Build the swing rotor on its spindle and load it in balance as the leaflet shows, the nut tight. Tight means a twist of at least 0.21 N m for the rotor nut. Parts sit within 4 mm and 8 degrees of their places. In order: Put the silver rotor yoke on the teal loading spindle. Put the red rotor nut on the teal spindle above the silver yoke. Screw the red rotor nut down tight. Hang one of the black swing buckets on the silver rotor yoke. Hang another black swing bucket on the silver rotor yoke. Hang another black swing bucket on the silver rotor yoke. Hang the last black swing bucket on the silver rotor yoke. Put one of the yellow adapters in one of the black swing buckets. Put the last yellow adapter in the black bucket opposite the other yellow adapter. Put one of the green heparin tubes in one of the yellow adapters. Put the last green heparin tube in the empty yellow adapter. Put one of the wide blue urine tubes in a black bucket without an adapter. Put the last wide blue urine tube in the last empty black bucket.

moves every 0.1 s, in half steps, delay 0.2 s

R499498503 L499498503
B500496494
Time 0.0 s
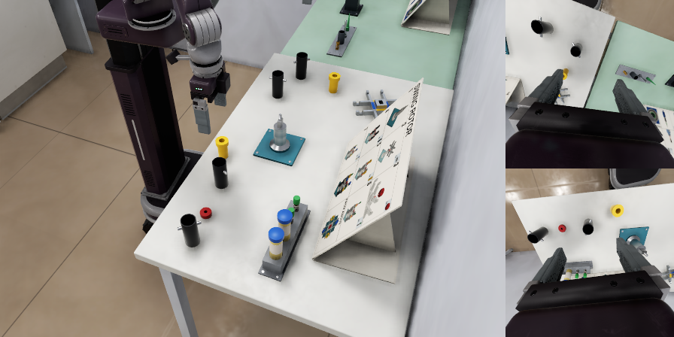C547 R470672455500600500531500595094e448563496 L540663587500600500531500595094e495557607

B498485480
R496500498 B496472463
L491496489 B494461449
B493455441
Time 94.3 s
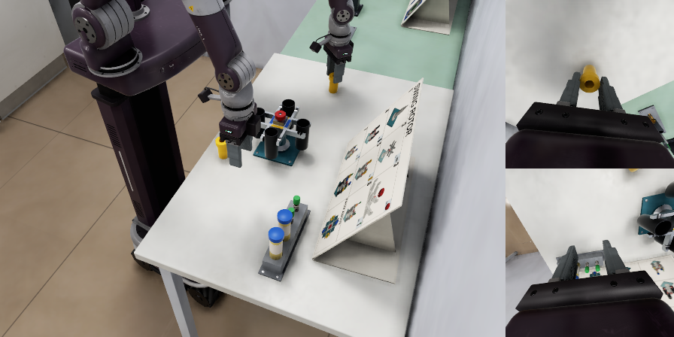C547 R487686436500600500541500591048e455570455 L560717554500600500467500594036e532595556

L497484500
L493466496
L479444478500502500500
L461428457499504501500
L446426437499504501500
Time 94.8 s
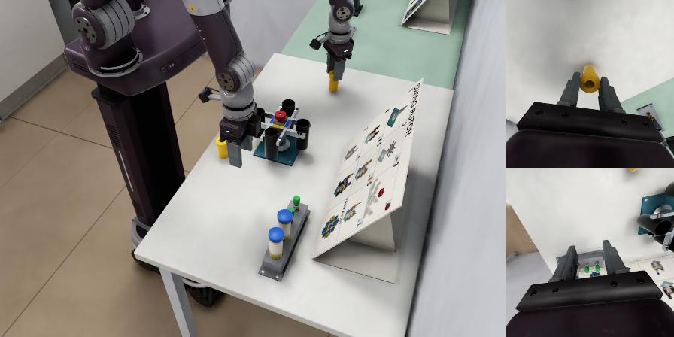C547 R487686436500600500541500591048e455570455 L559712553501600500467500594036e529588555

L434432424499504501500
L429440417500504503500
L429446414500506503500
L431450413499506501500
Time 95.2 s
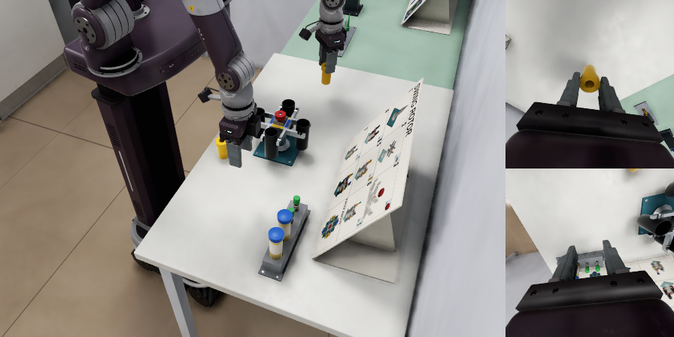C547 R487686435500600500541500591048e455570455 L547697539501600500470501595036e517574545

L429452411499504501500
L425454410497504503500
L425460413497506503500
L435480425
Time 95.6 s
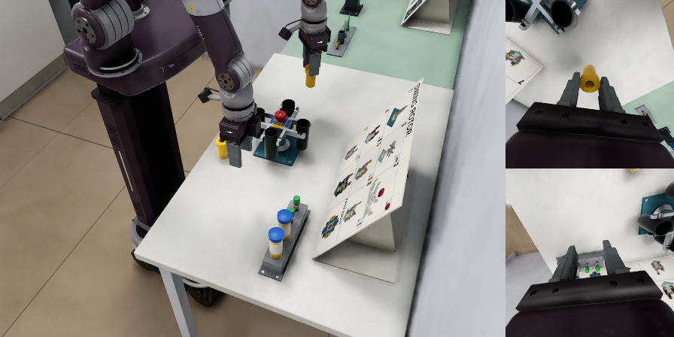C547 R487686435500600500541500591048e455570455 L532686519501600501473500596036e503565535

L449500440499504501500
L470514465
L487520485
L496514496
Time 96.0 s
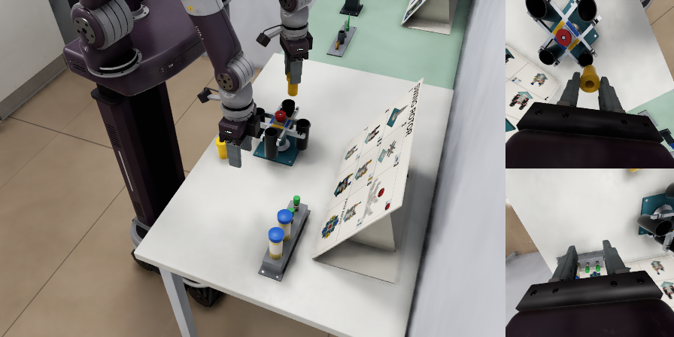C547 R487686435500600500541500591048e455570455 L520683504501600500477500597036e496565528

hold
hold
hold
hold
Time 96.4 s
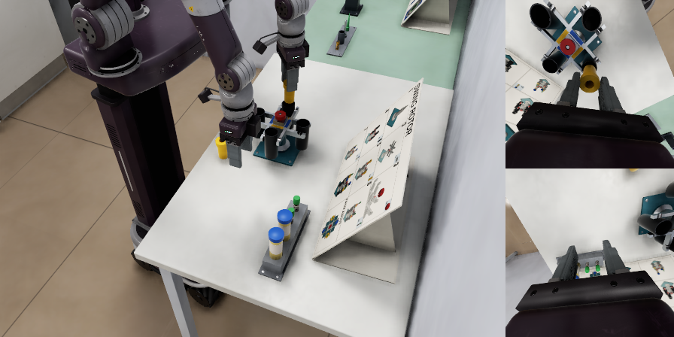C547 R487686435500600500541500591048e455570455 L519685503500600500477500597036e497566526

hold
L497500500
L497504500
L497510500501500501500
L497512500
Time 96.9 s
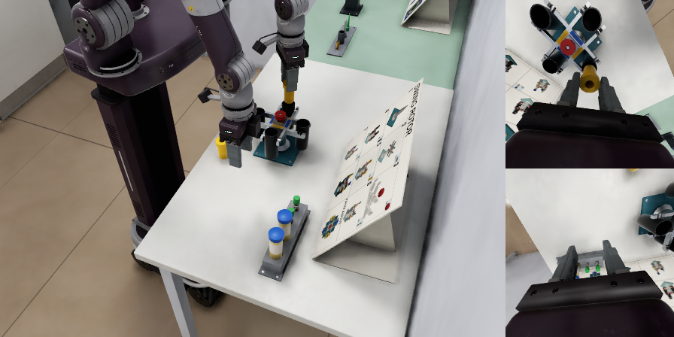C547 R487686435500600500541500591048e455570455 L519686503500600500477500597036e497566526

L499514501
L499518501
L499524501
L499530501
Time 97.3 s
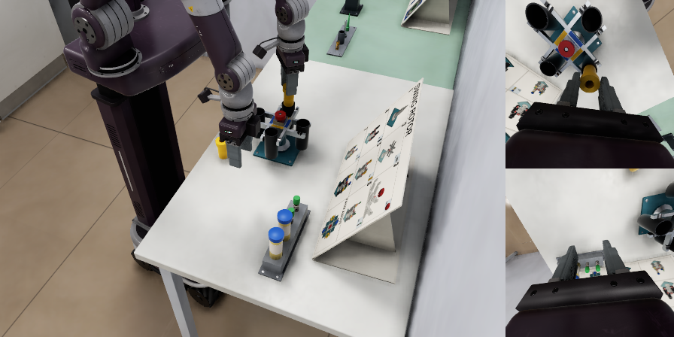C547 R487686435500600500541500591048e455570455 L519690503500600501477499597036e499569524

L497532503
L499528501
L499524501
L499518501
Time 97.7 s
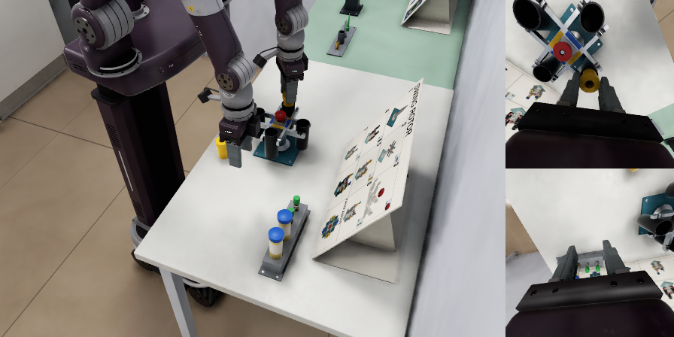C547 R487686435500600500541500591048e455570455 L519697503500600501477499597036e501574521

L497512503
L499506501
L499502501
hold
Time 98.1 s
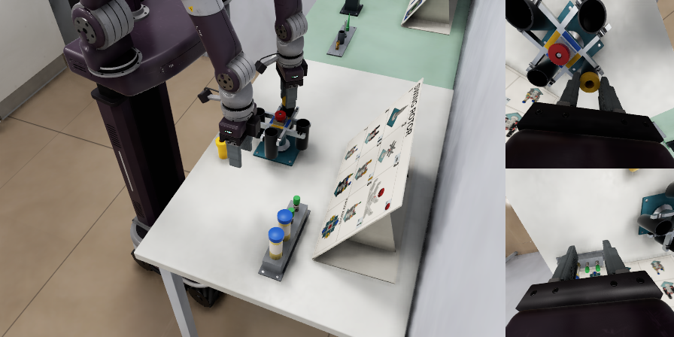C547 R487686435500600500541500591048e455570455 L519700503500600500477500597036e503577520

hold
L499498501
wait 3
R495502512500496500510 L499500501500500500515
R490508526500488500500 L499500501500500500511
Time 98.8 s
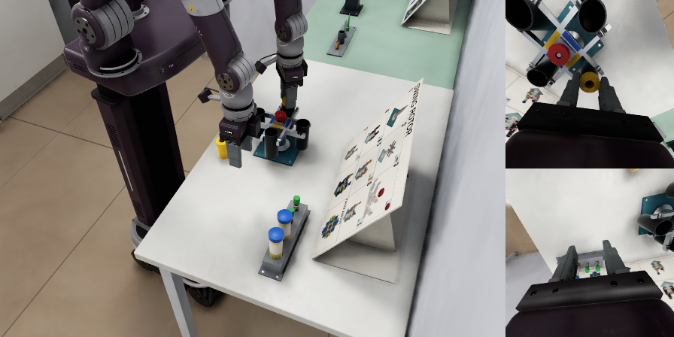C547 R487686435500600500541500591048e455570455 L519700503500600500477500597036e503577520

R481518545500480500500 L499498501
R473526565500472500500 L499494501
R471530579500466500500 L499484501
R472532588500464500500 L500474508497500500506
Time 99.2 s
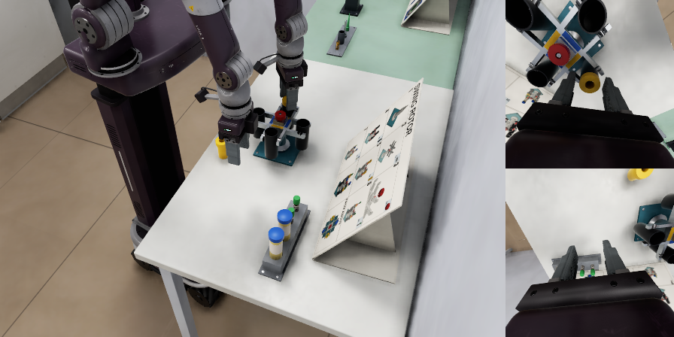C547 R484689443500600500530500595048e456570459 L519700503500600501477499597051e503577520

R472534588500462500500 L504466534
R472534585503462500500 L510462563500500500500
R471534582503462500500 L513468590
R473536578500464500500 L517478607
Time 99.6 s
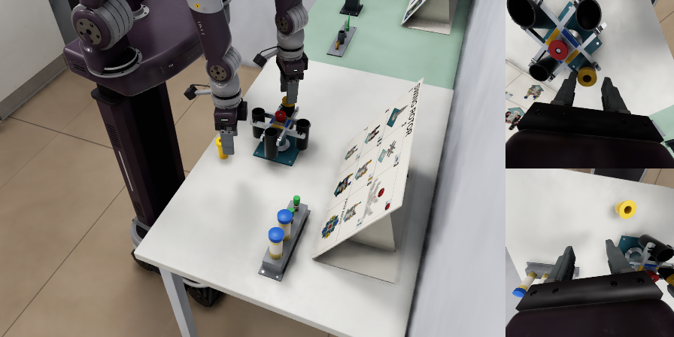C547 R478697461500600499502501600058e460573469 L520694508500600499477501597047e502570527

R476538568500470500500e515532546 L520486618e507488536
R481536553501476499500e508534539 L520490624e518486576
R487532532501484499500 L519490622
R491524516 L516490617
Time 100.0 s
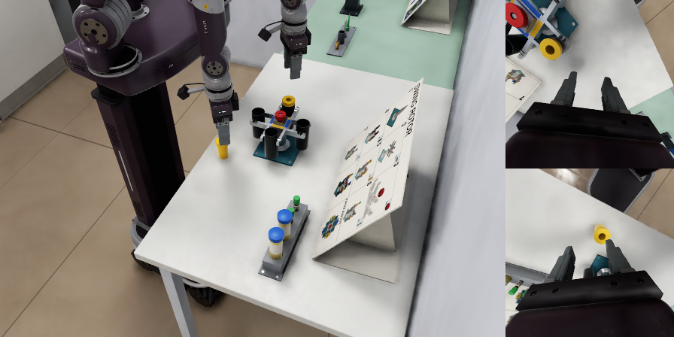C547 R473705477499600500477500597058e463580478 L524690531500600499477501597047e505565543

R495512506500498500500 L513492601
L510494582
R499500499 L504494558
L500494535
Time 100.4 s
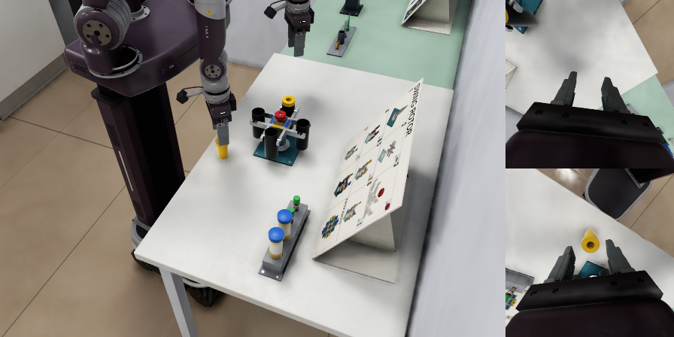C547 R471710480499600500472500596058e465583480 L528688555500600498477502597047e506564558

L499496516
hold
hold
hold
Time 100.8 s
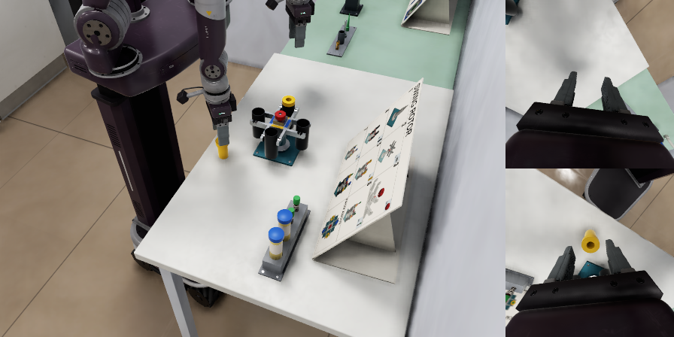C547 R471710480499600500472500596058e465583480 L528687561500600499477501597047e506564561

hold
hold
R500500500
hold
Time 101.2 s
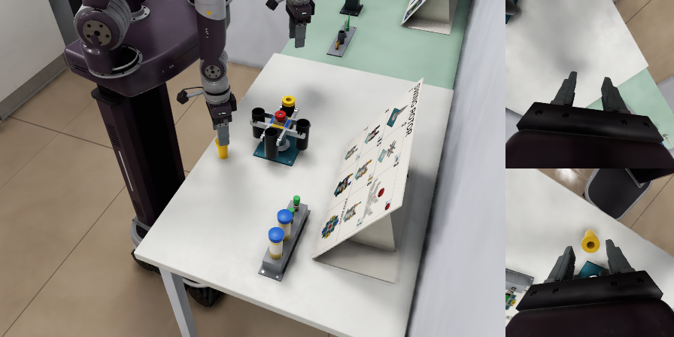C547 R471710480499600500472500596058e465583480 L528687561500600500477500597047e506564561

hold
hold
R497504500
R496512502
R497518503e517518502
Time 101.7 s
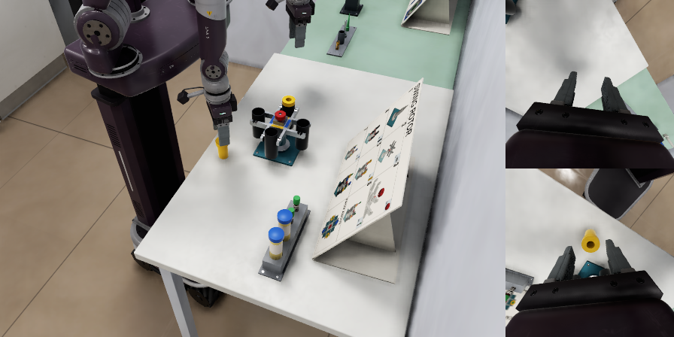C547 R472710480499600500472500596058e465584480 L528687561500600500477500597047e506564561

R499520501e523520502
R500518500e516518501
R497514500e507516501
R497510500e503510500
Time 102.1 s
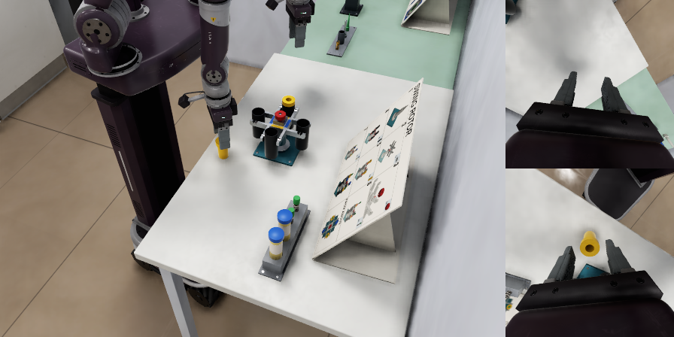C547 R472715481499600500472500596058e469588481 L529687561500600500477500597047e507564561

R497504500500500497471e503506500
Re503502500
R497500500500500500500
hold
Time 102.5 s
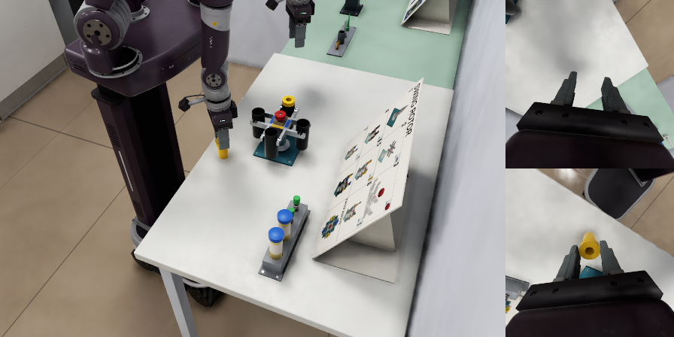C547 R472716481500600500472500596036e470589481 L528687561500600500477500597047e506563561

R497498500
R497482500
R499458499
R511426497
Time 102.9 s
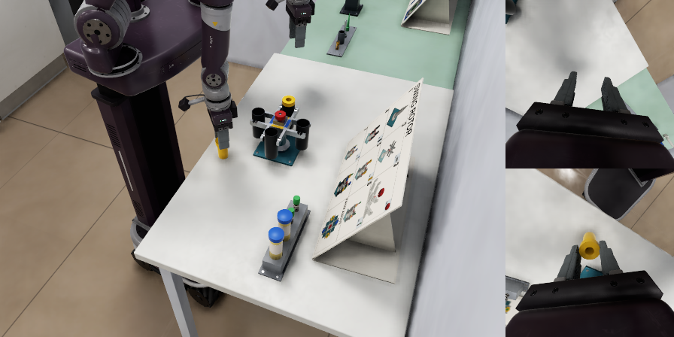C547 R472715481500600500472500596036e469588481 L529687561500600500477500597047e506564561

R525400493
R548392489
R570400485
R594420480
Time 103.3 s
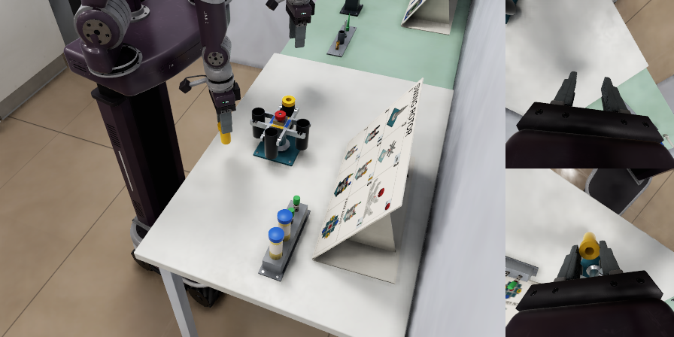C547 R478695479501600500472500596036e459571480 L528687561500600500477500597047e506564561

R607440478
R601466478
R581490479
R547510486
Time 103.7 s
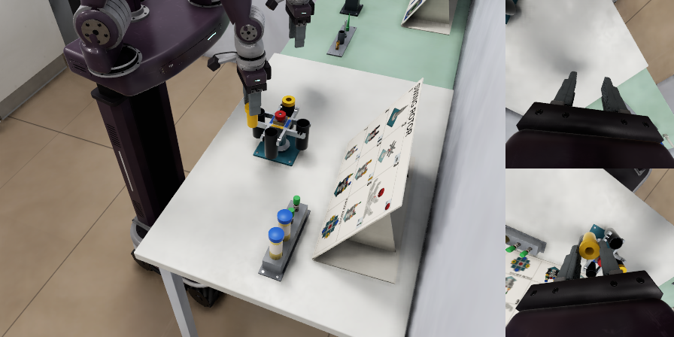C547 R499682475499600500472500596036e461567478 L528687561500600500477500597047e506563561

R518520495
R503514497 L494498500
hold
R497498500
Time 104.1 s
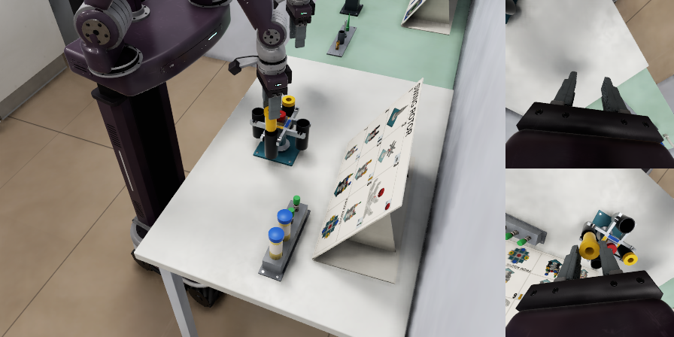C547 R506685473500600500472500596036e466571477 L528687561500600500477500597047e506563561

hold
hold
hold
R499504499
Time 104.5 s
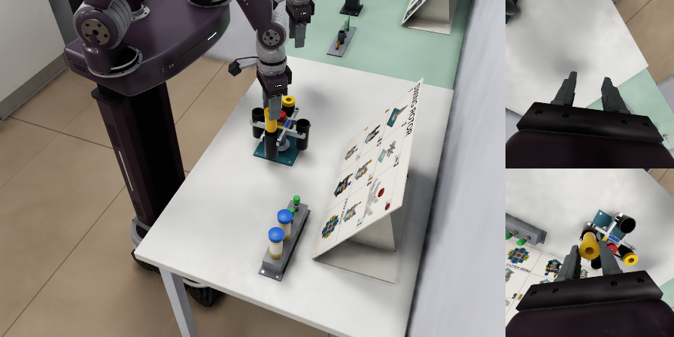C547 R506685473500600500472500596036e466571477 L528687561500600500477500597047e506564561

R498508496
R498510496
R499512499
R497518500
R497522500
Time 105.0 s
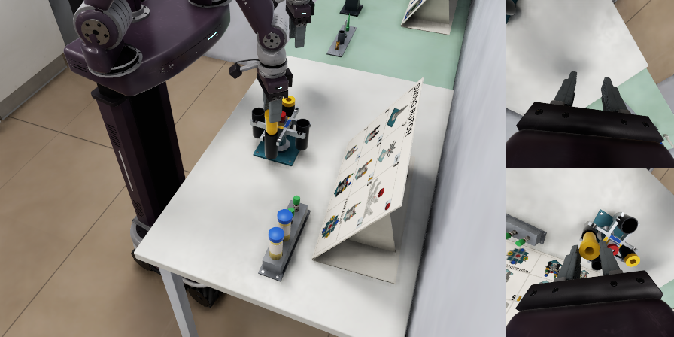C547 R506687473500600500472500596036e467573477 L528687561500600500477500597047e506564561

R497526500
R497530500
R497530500
R497528500
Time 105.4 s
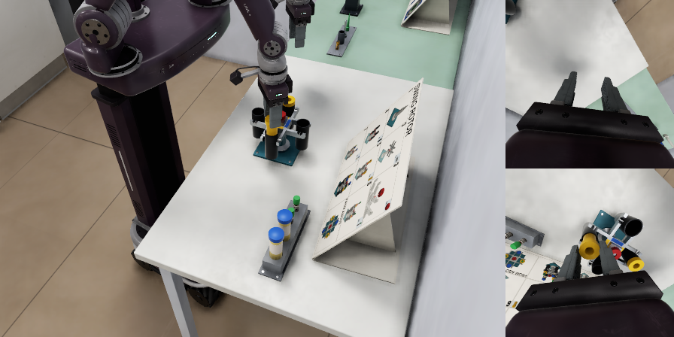C547 R506693473500600500472500596036e470577476 L528687561500600500477500597047e506564561

R499520499
R496514499
R496510499
R497506500
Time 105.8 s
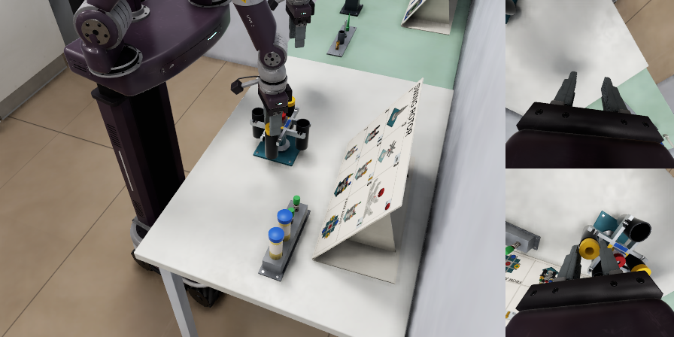C547 R506699473500600500472500596036e472581476 L528687561500600500477500597047e506563561

hold
hold
R499498499
hold
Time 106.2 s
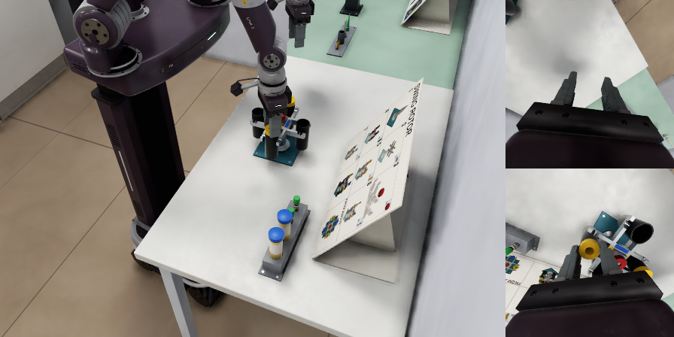C547 R506699473500600500472500596036e473581476 L528687561500600500477500597047e506564561

hold
hold
R497500500500500500514
R497500500500500500511
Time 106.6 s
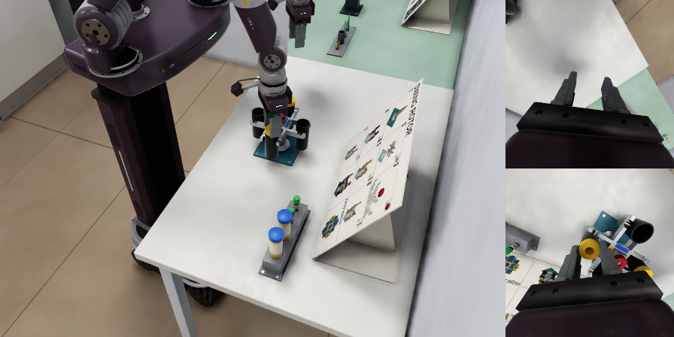C547 R506699473500600500472500596036e473581476 L528687561500600500477500597047e506564561

R497502500
hold
hold
hold
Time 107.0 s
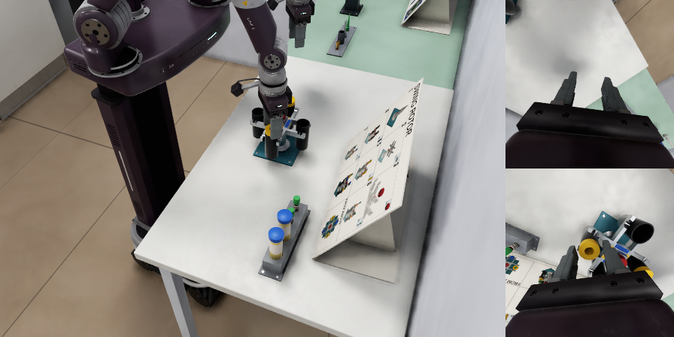C547 R506700473500600500472500596047e473582476 L528687561500600500477500597047e506564561

R497494500
R497484497
R498474496501498499489
R502466474501492499500
R505464447500482500500
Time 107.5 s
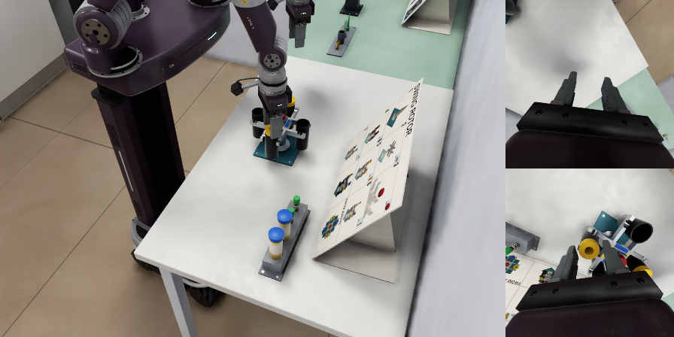C547 R506698473500600500472500596047e471579476 L528687561500600500477500597047e506564561

R509472422500472500500
R511484405500468500500
R509492398500464500500
R509494398497462500500
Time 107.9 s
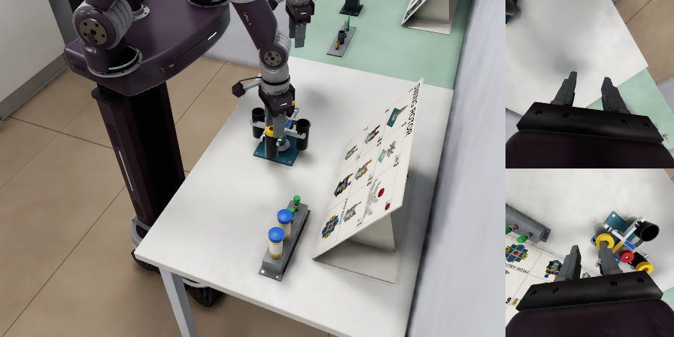C547 R508691460500600501457499590036e469577467 L528687561500600499477500597047e506564561

R511498396497464500500
R512506395499464499500
R512514395499464499500
R511524396499464499500
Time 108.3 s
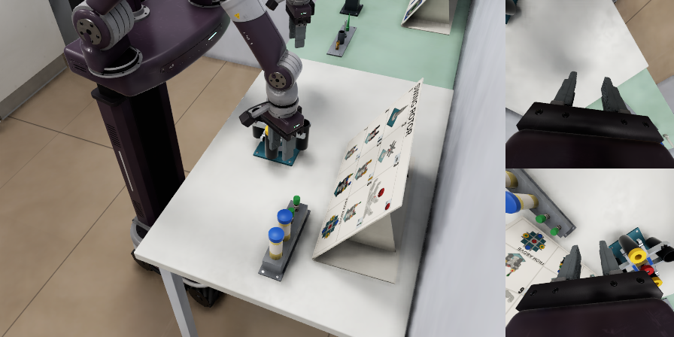C547 R512691434500600501431499573036e470582454 L528687561500600499477500597047e506563561

R510540412499470499500
R508552434497478500500
R504548463496488499500
R501536487497494497500
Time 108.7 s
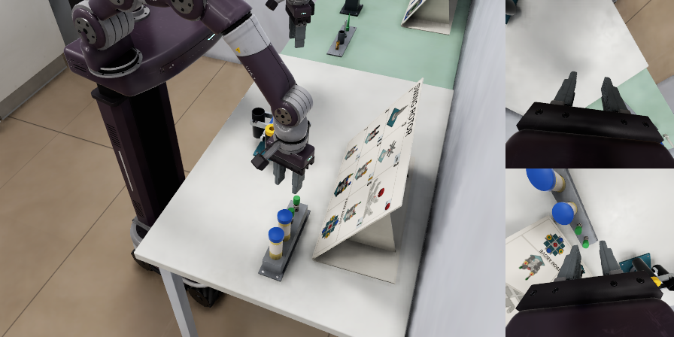C547 R514698416500600502418499557036e472595442 L528687561500600500477500597047e506563561

R500518500499498499500
R500504500
hold
hold
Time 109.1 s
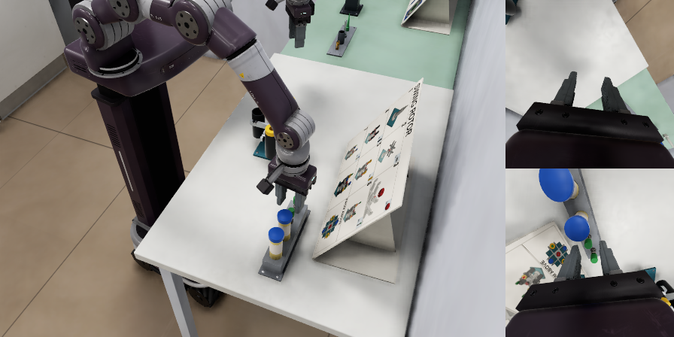C547 R515704413500600501415499553036e473599441 L528687561500600500477500597047e506563561

hold
R497508500
R499516499
R499522499
R500524500
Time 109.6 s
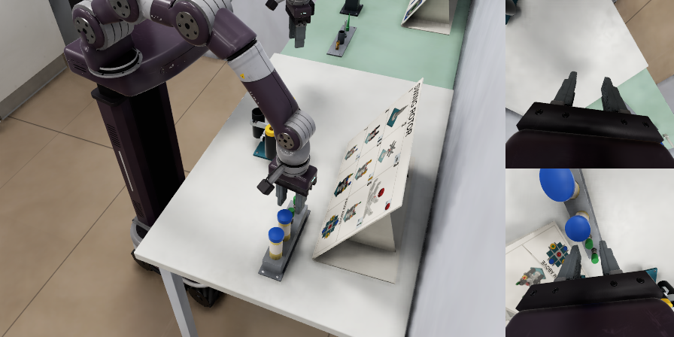C547 R515707413500600501415500553036e473601441 L528687561500600500477500597047e506563561

R500522500
R499516501
R497512503
R499506501499500499473
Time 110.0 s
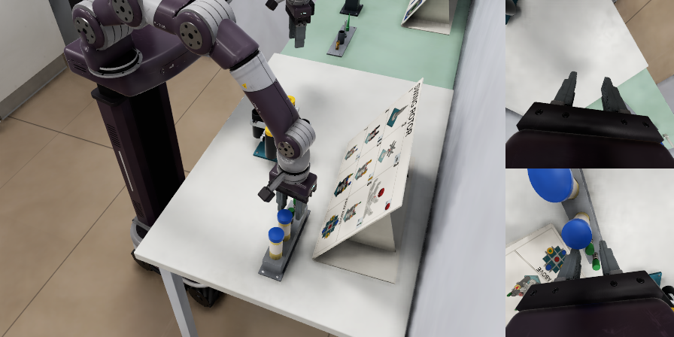C547 R515711413500600501415500553036e474605440 L528687561500600500477500597047e506563561

hold
hold
hold
R497494500
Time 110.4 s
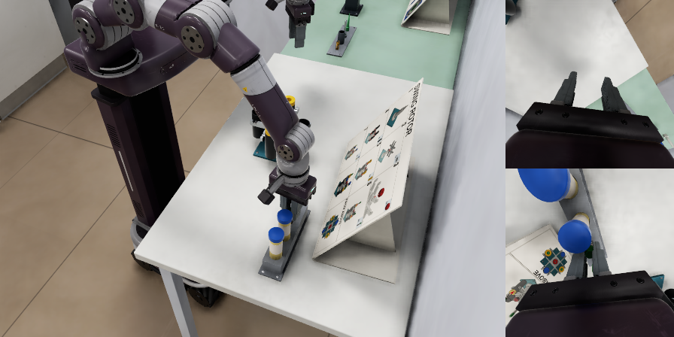C547 R515713413500600500415500553015e474606440 L528687561500600500477500597047e506563561

R497480500
R497458500500500500504
R496422502
R496388507
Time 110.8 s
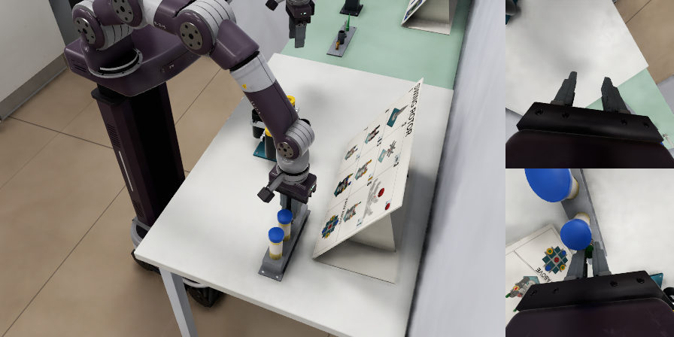C547 R515708413501600500415501553015e473602441 L528687561500600500477500597047e506563561

R493374526501504501500
R490376547501506501500
R484400577501508501500
R480428606503510503500
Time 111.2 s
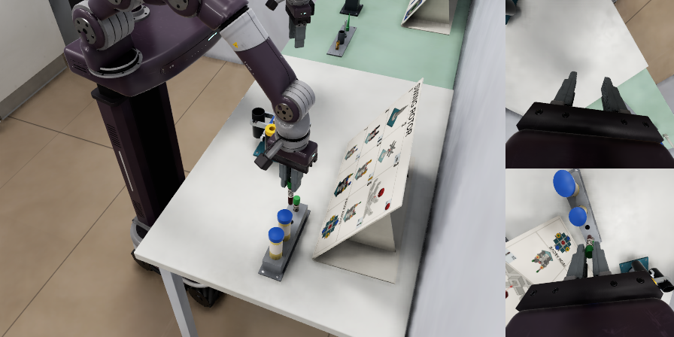C547 R514683418502600499417502555015e467582447 L528687561500600500477500597047e506563561

R478460623503512503500
R479484630501512501500
R481500631501512501500
R481506631503512503500
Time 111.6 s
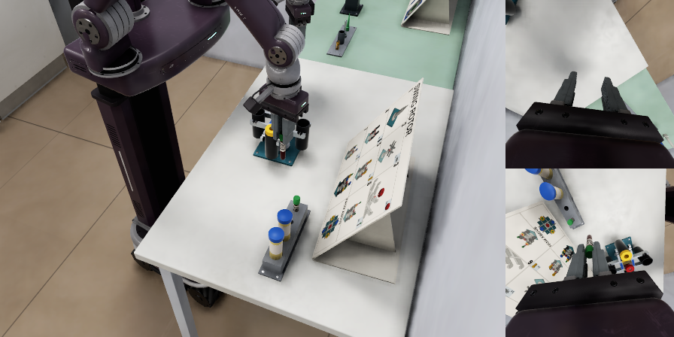C547 R510673443501600499422502562015e462569463 L528687561500600500477500597047e506564561

R480512617504512501500
R482518597503510500500
R486522563503506500500
R492524533
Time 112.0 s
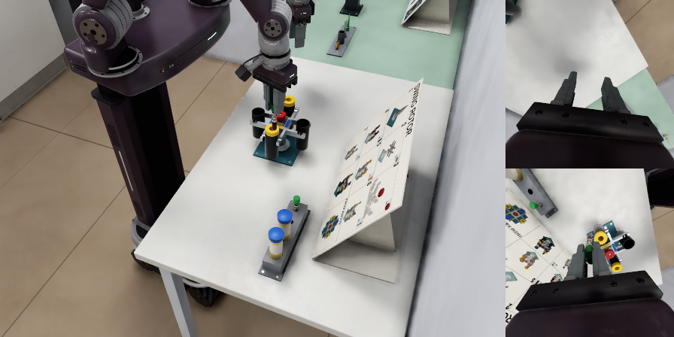C547 R507676469500600499428501569015e461566475 L528687561500600500477500597047e506564561

R495516512
hold
hold
hold
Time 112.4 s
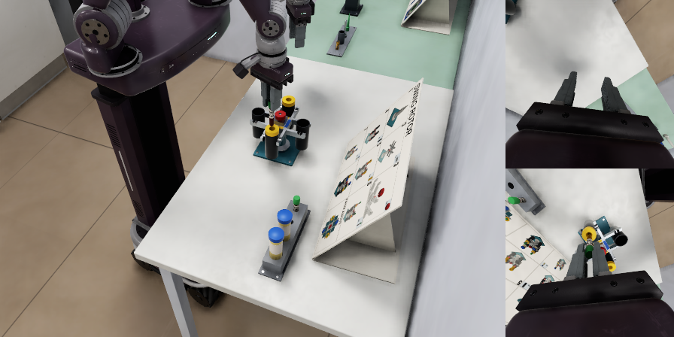C547 R506679473500600501428500570015e462568477 L528687561500600500477500597047e506564561

hold
hold
hold
R497502500
R497508500
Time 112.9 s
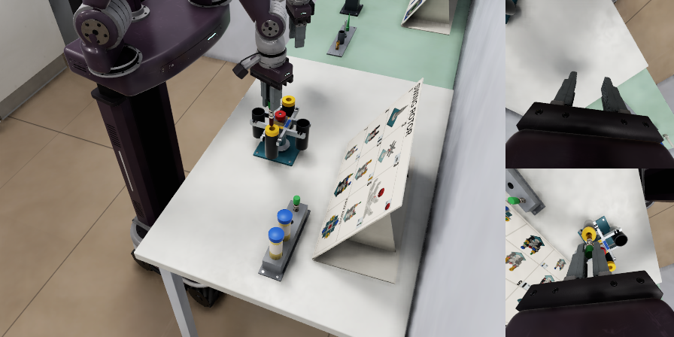C547 R506679473500600500428500570015e462568477 L528687561500600500477500597047e506564561

R497510500497502500500
R499512499
R499518499500500500500
R497522500
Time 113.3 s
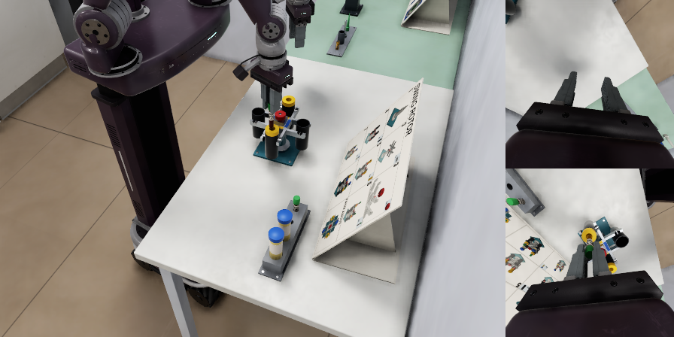C547 R506682473500600499429500570015e464569477 L528687561500600500477500597047e506564561

R497526500
R497530500
R497530500
R497528500
